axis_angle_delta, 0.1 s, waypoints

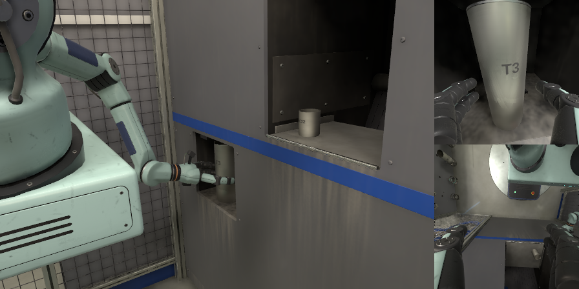R 360 -250 755, 0 0 -100, 0 100 0, 152, tips 0 -92 177, 15 90 178, -15 90 178. L 686 416 107, 97 -8 -24, -8 -100 1, 118, tips 0 71 176, 15 -70 178, -15 -70 178. Camera 92 -584 559, 48 83 -28, 86 -51 -5

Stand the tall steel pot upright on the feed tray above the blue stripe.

right position: 0.0 0.0 0.0; thumb: 0.0 0.0 0.0; index: 0.0 0.0 0.0; middle: 0.0 0.0 0.0
left position: 1.8 0.1 -0.2; rotation: 0.59 0.79 0.15 0.6; gripper: 11.4; thumb: 0.0 0.2 0.1; index: 0.0 0.1 0.0; middle: 0.0 0.1 0.0
